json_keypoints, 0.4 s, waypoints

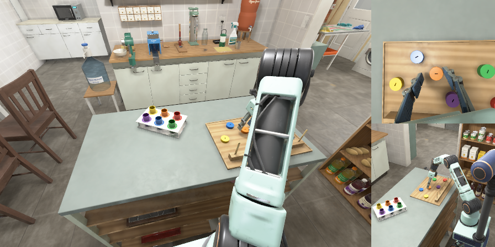R 550 -350 61, 22 6 -97, 26 -97 0, 62. Base. Camera 1 117 644, 73 -17 -67, -23 -97 0
{"arm": {"points": [523.5, -356.6, 178.0, 539.4, -309.9, 61.2, 560.8, -389.1, 61.3]}, "base": [0.0, 0.0, 0.000]}

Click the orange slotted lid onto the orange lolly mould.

{"arm": {"points": [525.5, -364.5, 151.9, 541.4, -317.7, 35.1, 562.8, -396.8, 35.1]}, "base": [0.0, -0.1, 0.000]}
